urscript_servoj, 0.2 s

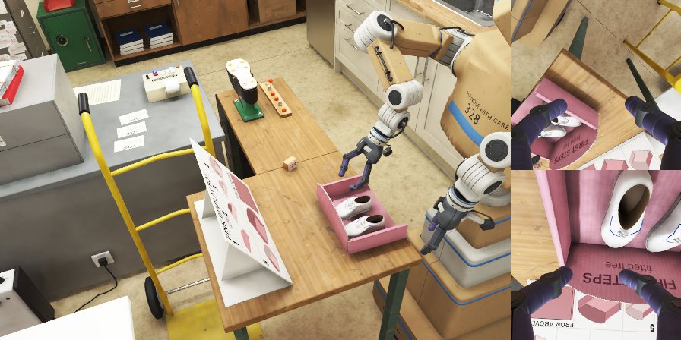R joints 117 5 -120 115 -65 -21 107, 453 -121 112, 56 -1 -83, -1 100 -2, 47, tips 0 -32 146, 0 32 146. L joints 130 34 -119 116 -57 16 36, 405 200 176, 18 -18 -97, 73 69 1, 60, tips 0 39 146, 0 -38 147. Torso joints 455. Base. Camera 930 716 1026, -17 -73 -67, -94 31 -10
servoj([2.0473, 0.0948, -2.0966, 2.0121, -1.1419, -0.3645, 1.8605]) # right
rq_move(159) # right
set_thumb([0.000, -0.032, 0.146]) # right
set_index([0.000, 0.032, 0.146]) # right
servoj([2.2734, 0.5919, -2.0848, 2.0296, -1.0021, 0.2807, 0.6355]) # left
rq_move(134) # left
set_thumb([0.000, 0.039, 0.146]) # left
set_index([0.000, -0.038, 0.147]) # left
set_torso([0.455])
set_base([0.000, 0.000, 0.0000])

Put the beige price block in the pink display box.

servoj([2.0809, 0.3359, -2.1270, 1.9742, -1.0193, -0.2205, 1.4563]) # right
rq_move(167) # right
set_thumb([0.000, -0.031, 0.146]) # right
set_index([0.000, 0.031, 0.146]) # right
servoj([2.2731, 0.5930, -2.0854, 2.0307, -1.0020, 0.2796, 0.6352]) # left
rq_move(133) # left
set_base([0.000, 0.000, 0.0006])
